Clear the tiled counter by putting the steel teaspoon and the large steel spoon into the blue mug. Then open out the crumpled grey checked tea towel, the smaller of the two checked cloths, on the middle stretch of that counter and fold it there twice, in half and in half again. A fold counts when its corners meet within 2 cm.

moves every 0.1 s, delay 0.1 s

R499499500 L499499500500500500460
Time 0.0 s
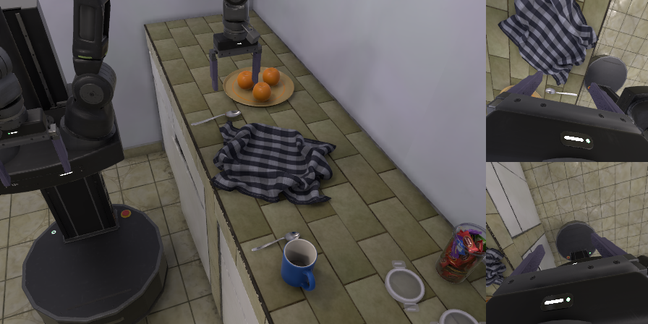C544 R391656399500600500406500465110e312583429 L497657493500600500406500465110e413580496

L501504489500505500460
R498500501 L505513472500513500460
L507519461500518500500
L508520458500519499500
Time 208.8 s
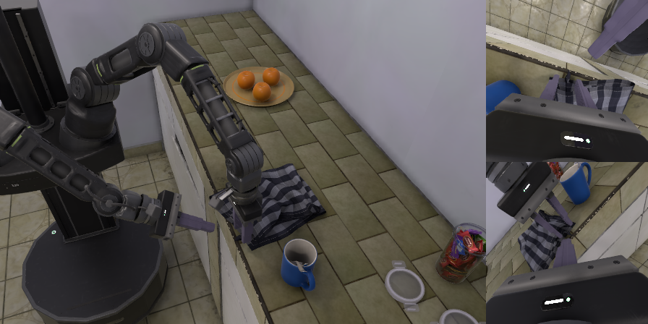C544 R484707403586550508488536408000e360621414 L503714404500600500459500591038e454610463

L486504499500505500500
L492509500500503500500
L497511501
L499511501
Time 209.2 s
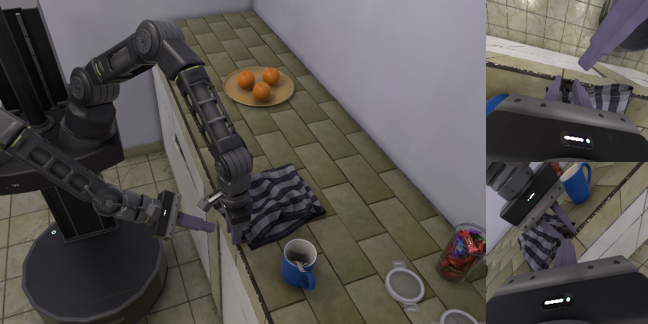C544 R484707403586550508488536408000e360621414 L498717403500600500466500594028e453609464

L499506501
L499501501
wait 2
L499499500
L499499500500500500472
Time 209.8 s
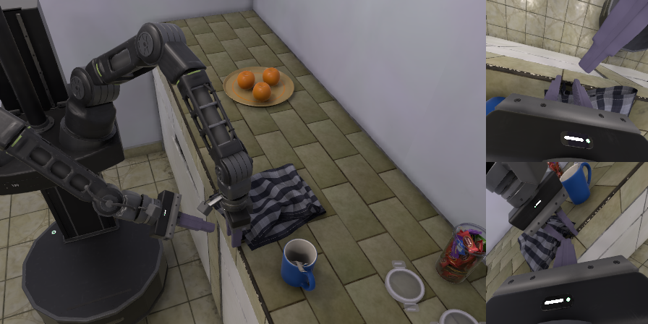C544 R484707403586550508488536408000e360621414 L498720403500600500465500594028e454610463

L499499500
L500499499
L501499499
L500499499
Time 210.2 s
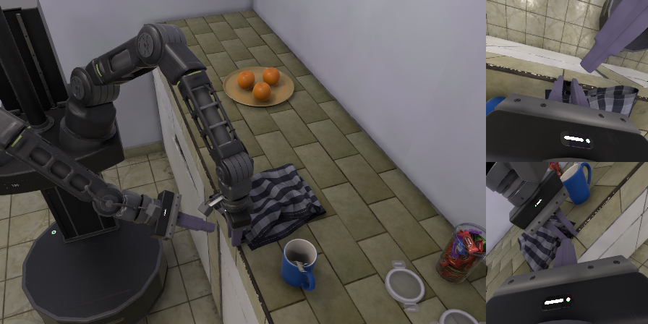C544 R484707403586550508488536408000e360621414 L498720403500600500465500594014e454610463

hold
hold
hold
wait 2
L501497497496495498500
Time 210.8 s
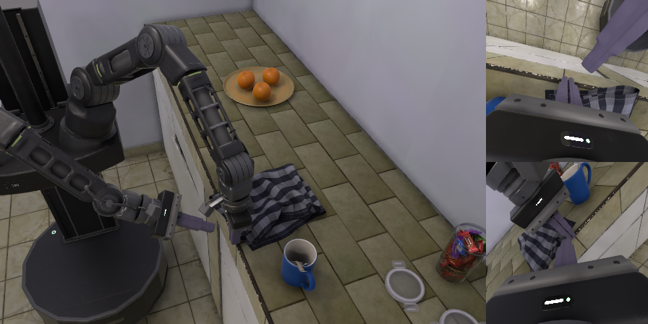C544 R484707403586550508488536408000e360621414 L499720403500600500465500594002e454611462

L503496494492490496500
L504496493490488495500
L505496493490487495500
L506496493491487495500
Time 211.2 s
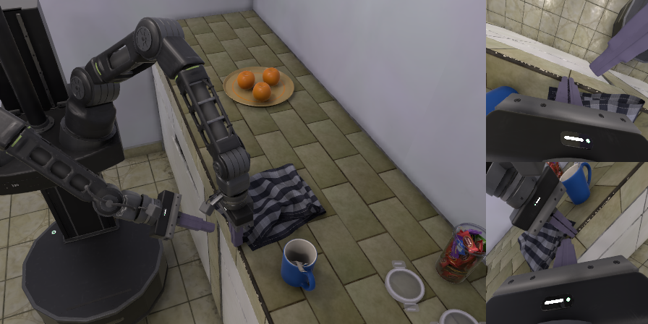C544 R484707403586550508488536408000e360621414 L501719400507599489452512587002e453608465

L505498494492487494500
L506498495492487493500
L507498495493487493500
L508499496493487493500
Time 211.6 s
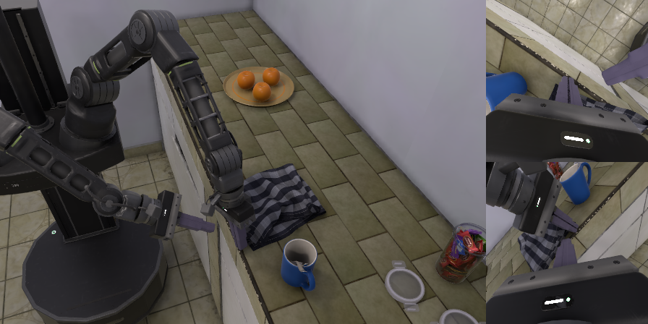C544 R484707403586550508488536408000e360621414 L504718397519596480438528573002e450604466

L507500496493487493500
L507499496493487493500
L507498496494489494500
L504498498496493496500
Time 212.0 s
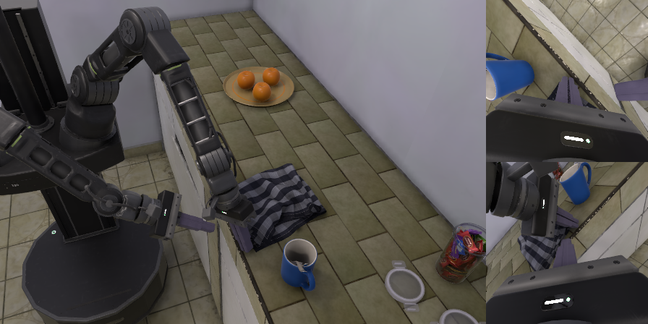C544 R484707403586550508488536408000e360621414 L507718395532591475429541557002e446601463

hold
hold
hold
R489501488 L501499498496497494500
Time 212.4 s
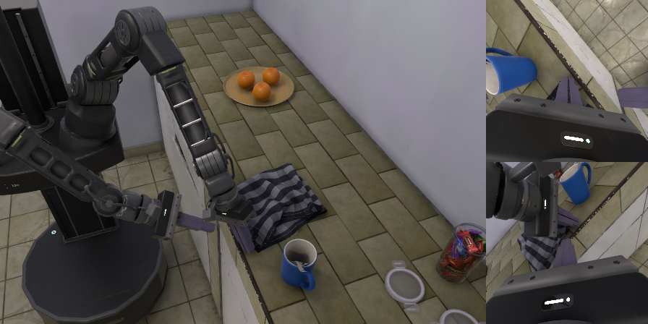C544 R484707403586550508488536408000e360621414 L508718395536590474427544553002e444600461

R480502475 L502499497493495489500
R478502471 L499500496493496489500
R481502476 L500499498493497489500
R485502481 L503498498493497489500
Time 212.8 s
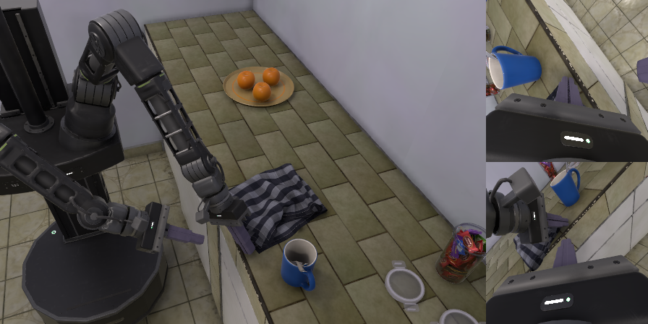C544 R477708393586550508488536408000e356621409 L509719394549582468432558544002e433599450

R490501487 L505497497493496487500
R495499495 L507496497492495485500
L507495497491495484500
R499499500 L506495498492496485500
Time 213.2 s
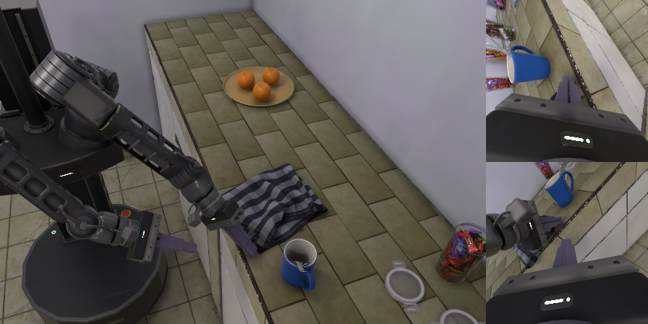C544 R474709389586550508488536408000e354621407 L511717392565567463442575533002e408611427

L503497500495498490500
L500499501498499496500
hold
hold
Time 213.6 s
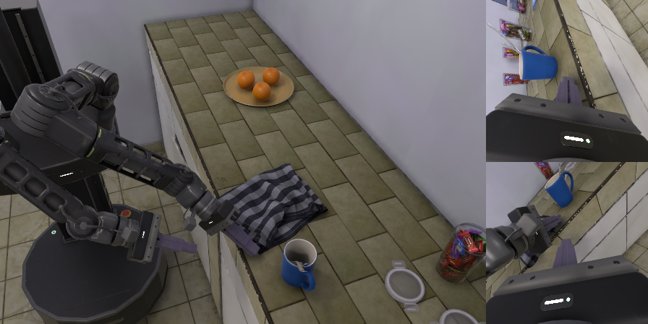C544 R474709388586550508488536408000e354621407 L512716391573556461451583526002e396626418

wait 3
L500500501
hold
L499499501
hold
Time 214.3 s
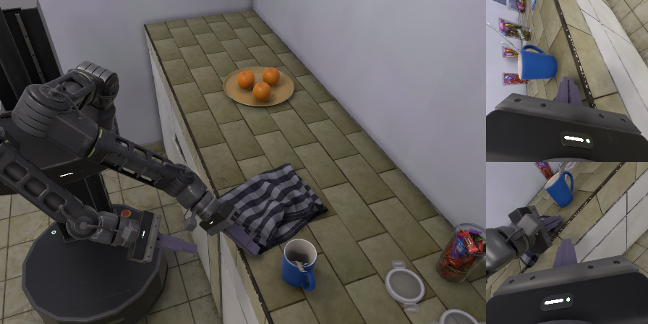C544 R474709388586550508488536408000e354621407 L513717392573556461450583526002e396626418

hold
L499497501500500499511
L499495501
hold
L498498499
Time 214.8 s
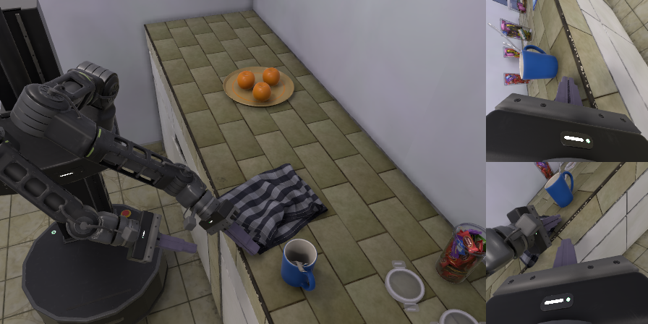C544 R474709388586550508488536408000e354621407 L513716392573556461451583527003e396626418

L495498493
L491498488500500501500
L490496490502501504500
L491495495505502508500
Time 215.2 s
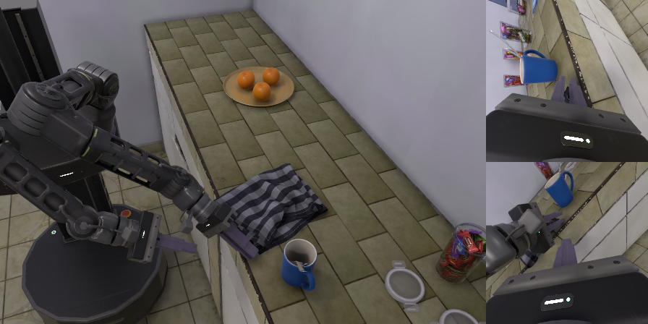C544 R474709388586550508488536408000e354621407 L510716388572557462450582527013e394625418

L493494500508503513500
L494493505509503515500
L495492507509503514500
L496492506509504513500
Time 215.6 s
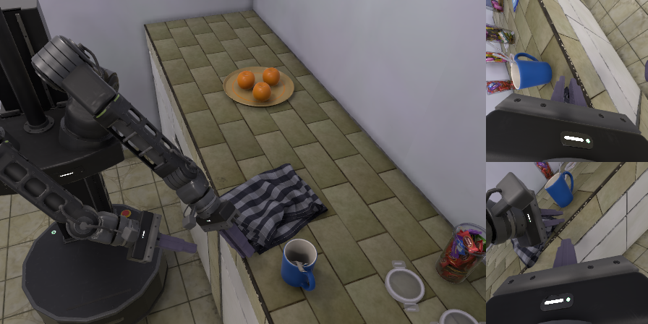C544 R474709389586550508488536408000e354621407 L507714389559574467437568538013e409606431

L498489505508503512500
L501484507507502512500
L500484509508501514500
L499485512508499515500
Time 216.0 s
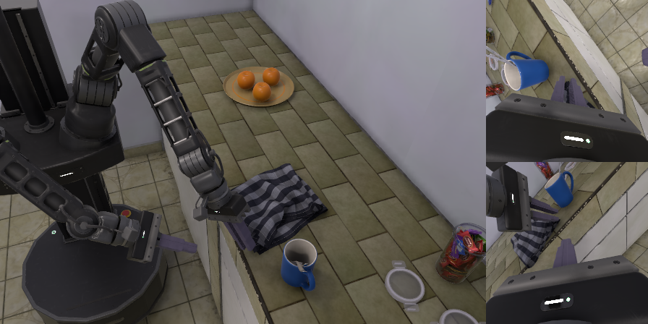C544 R474709389586550508488536408000e354621407 L508709392543587475428550548013e434596457

R498499500 L499487514508498516500
L500487515508498517500
L501488516508498517500
L501487516509498516500
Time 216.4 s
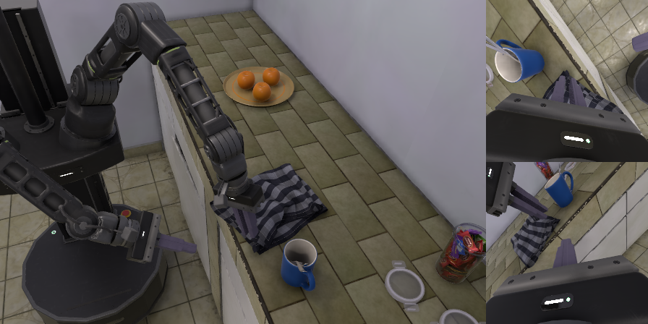C544 R474709388586550508488536408000e354621407 L509703398522597487417525550013e443599464

L500488513507498513500
L499493508504499507500
hold
hold
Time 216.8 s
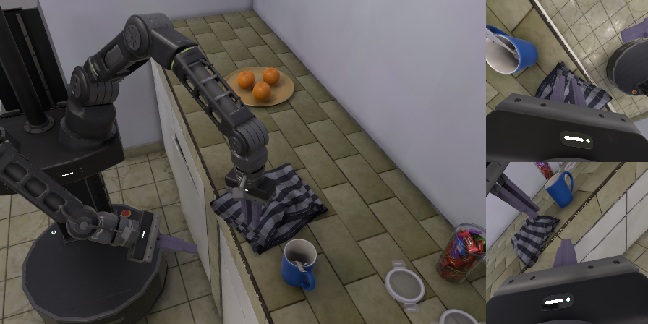C544 R474709388586550508488536408000e354621407 L509699402506600496414508550013e448604462

L499499501500499500500
hold
L499499501500500500500
L499499504500497500540
L499499513500490501540
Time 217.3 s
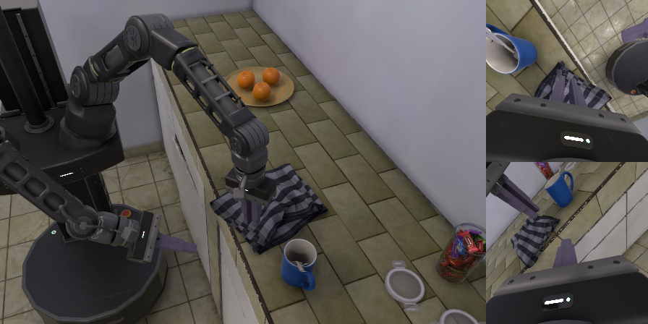C544 R474709388586550508488536408000e354621407 L509699402506600496413507550013e448604462

L499498521500484501540
L499498525500481501540
L499498524500481501540
L499499524500481501533
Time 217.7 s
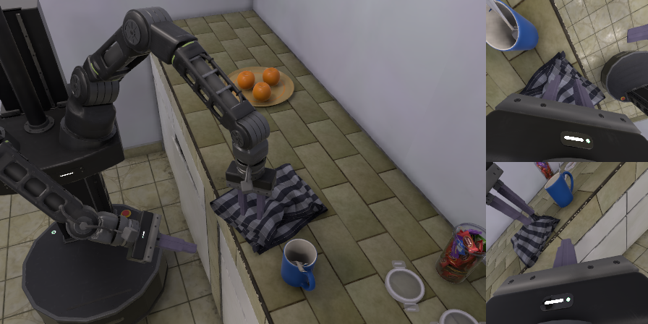C544 R474709388586550508488536408000e354621407 L510699410505600497405506530037e447601465

L499499524500481501500
L499499524500482502500
L498499524500482502500
L499499524501481501500
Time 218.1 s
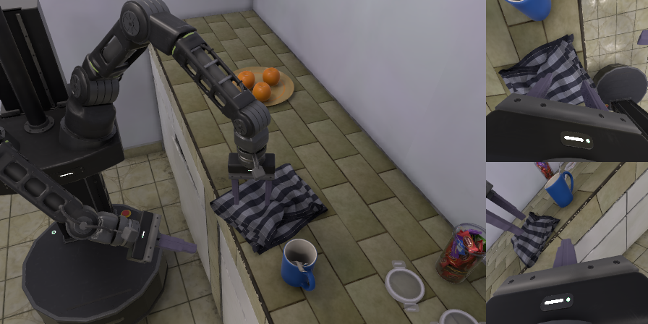C544 R474709388586550508488536408000e354621407 L510699420504600498400504502070e445598470

L498499523500481501500
L498499523500482501500
L499501522500482502500
L499503520500481502500
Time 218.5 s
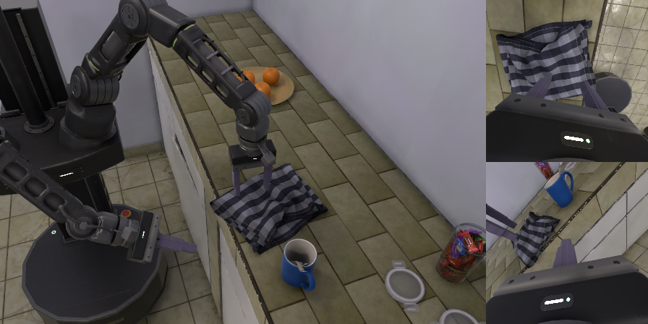C544 R474709388586550508488536408000e354621407 L509699430502600499404502473070e444596474

L499508520500483501500
L499517522500486501500
L499526522500489500500
R499499501 L499535518500493500500
